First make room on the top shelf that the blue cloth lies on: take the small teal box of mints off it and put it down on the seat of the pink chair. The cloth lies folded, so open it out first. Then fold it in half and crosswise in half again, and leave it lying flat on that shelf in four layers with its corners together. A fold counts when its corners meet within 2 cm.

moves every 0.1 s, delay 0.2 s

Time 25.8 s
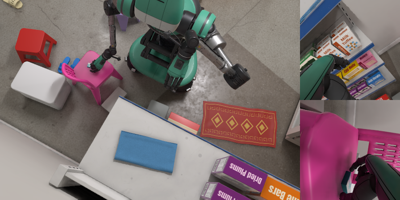C573 R405980458423561519477501403037t515513625i516586625m507544572r490541561l479539556e453873512 L534796368499600500548500588096t515512623i521394624m504394625r487393622l472396602e610800367

R500499501i500496501r500500502
R500490500i500495501r500501501
R500480500
R502473501l501500501
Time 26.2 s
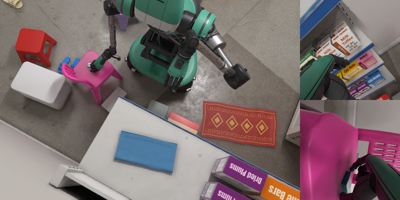C573 R405980458423561519477501403036t515513625i515584625m507543574r490539565l478539559e453873512 L534796368499600500548500588096t515512623i521394624m504394625r487393622l472396602e610800367

R504470502
R508468504
R512466507
R517462510
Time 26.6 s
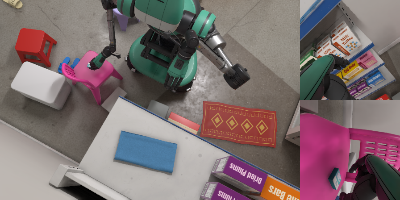C573 R407968458423562519477501403034t515513625i515580626m507543574r490540566l479539560e448865523 L534796368499600500548500588096t515512623i521394624m504394625r487393622l472396602e610800367

R521459511
R522460512e486471517
R520463511500500500500
R516471509
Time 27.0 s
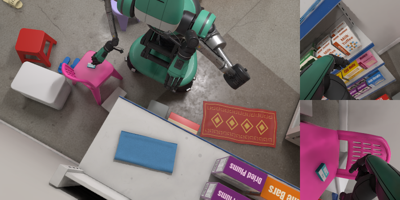C573 R413954462424562519477501403034t515513625i515580626m507543574r490540566l479539560e445856530 L534796368499600500548500588096t515512623i521394624m504394625r487393622l472396602e610800367

R512479507500500501500
R506489504
R502496501
hold
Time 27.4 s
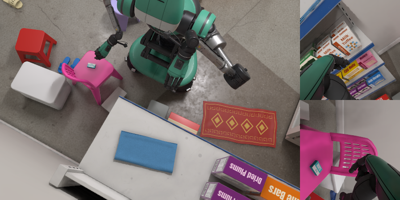C573 R420941466424562518477501403034t515513625i515580626m507543574r490540566l479539560e440846534 L534796368499600500548500588096t515512623i521394624m504394625r487393622l472396602e610800368

hold
hold
R500496500e504498503 L501495501e501495502
R499489499499500500500e509493507 L501488502499500500500e502489504
R499482499e514488510 L501481503e502483506
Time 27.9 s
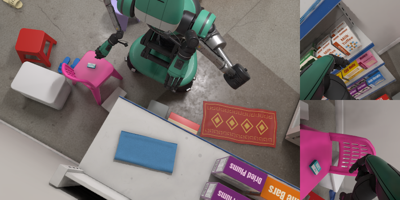C573 R421940466423562518477501403034t515513625i515580626m507543574r490540566l479539560e440846535 L534796368499600500548500588096t515512623i521394624m504394625r487393622l472396602e610799368

R500477499e516484511 L501476503e500481505
R500473499e516481511 L501472502e497479505
R500475500500500500500e515481510 L501474501500500501500e499479506
R500478501e514483508 L500478500e502481507
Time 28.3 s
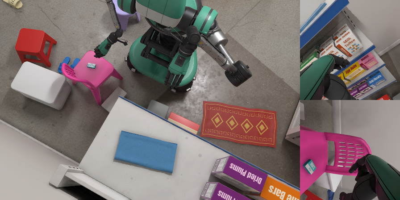C573 R420931465423562518477499403034t515513625i515580626m507543574r490540566l479539560e446839539 L534787369499600499548501588096t515512623i521394624m504394625r487393622l472396602e610790370

R500480501e513484507 L500480500499500500500e502481507
R500479500e512484506 L500480500e501480506
R500479500e511484506 L500480500e501481506
R500481500e511485505 L500481499e501482506
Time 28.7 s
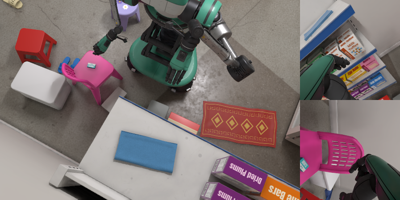C573 R420921465423562518477499403034t515513625i515580626m507543574r490540566l479539560e452832543 L534777369499600499548502588096t515512623i521394624m504394625r487393622l472396602e610782372

R501481500e511485505 L500481500e501482506
R501482501e511485504 L500482500e501482506
R501482501e512484504 L500482500e500482506
R500479501e513483505 L499480499501500500500e500481506
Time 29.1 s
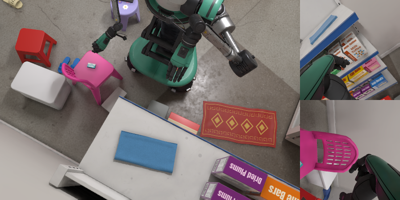C573 R420913465423561518477499403034t515513625i515580626m507543574r490540566l479539560e456825545 L534768369499600499548502588096t515512623i521394624m504394625r487393622l472396602e611774375

R500479501e514484505 L499480499e500481506
R500481501e515485504 L500482499e499483505
R501485501e516487503 L500485499e500485505
R501490501501500500500e517491501 L499490498e500490505
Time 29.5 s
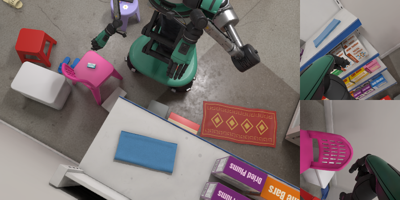C573 R420904466423562518477499403034t515513625i515580626m507543574r490540566l479539560e462818547 L534760368499600500548501588096t515512623i521394624m504394625r487393622l472396602e610766377

R501496501e515497501 L499497498500500499500e497498502
Re508500501
R500500501
hold
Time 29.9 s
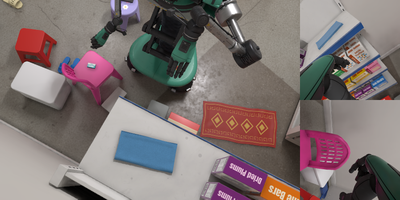C573 R421901466423561518477500403034t515513625i515580626m507543574r490540566l479539560e467816547 L534757368499600500548501588096t515512623i521394624m504394625r487393622l472396602e610764379

hold
hold
Lr500501500
Li501500500m501500500r500518501l500505503
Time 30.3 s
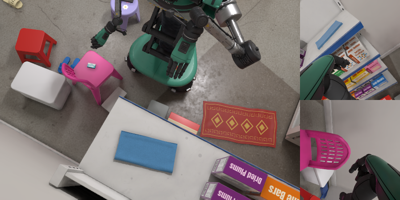C573 R421901466423561518477500403034t515513625i515580626m507543574r490540566l479539560e468816547 L533757368500600500548500588096t515512623i521394624m504394625r487393622l472396602e610764378

Li502500500r501547490l503533506
Lm502500500r502563461l507560489
Li502500500r502546449l507559460
Lr501520456l502531454
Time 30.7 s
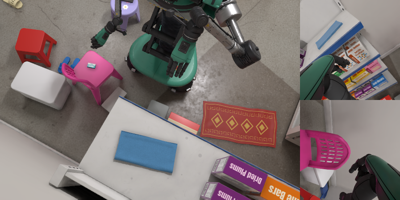C573 R421901466423561518477500403034t515513625i515580626m507543574r490540566l479539560e468816547 L534757368500600500548500588096t515512623i522395624m505394625r488414622l472405607e610764378

Ll501507471
Lr501500494l501498488
L500499499t500498501i500505501m500502500r501500498
L497496491498500501500t500493501i500511501m500508500e504494501
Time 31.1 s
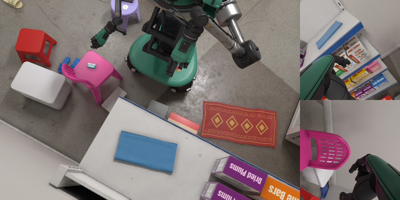C573 R421901466423561518477500403034t515513625i515580626m507543574r490540566l479539560e468816547 L534757368500600500548500588096t515512623i524395624m506394625r489460569l478461564e610764378

L493491480496501503500t500489501i500514501m500512500e509487503
L490485468493501505500t500488501i500512500m500512500e507486503
L488482459490501506500t500487500i500511500m500512500e501491501
L485481454489502506500t500488500i500511500m500512500e496495499
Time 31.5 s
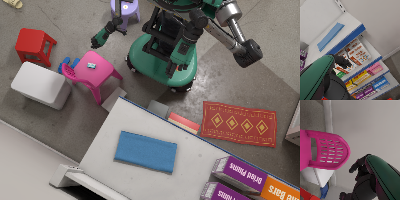C573 R421901466423561518477500403034t515513625i515580626m507543574r490540566l479539560e468816547 L532755363498600497548504588087t515506624i524405626m506401625r490460567l479461560e611761379

L484481452488502507500t500488500i500511500m500512500e491500497
L483482451488502507500t500488500i500511500m500512500e489503496
L483486450488502507500t500489500i500512500m500512500e485506495
L482489448491501505500t500490500i500513500m500512500e481503495
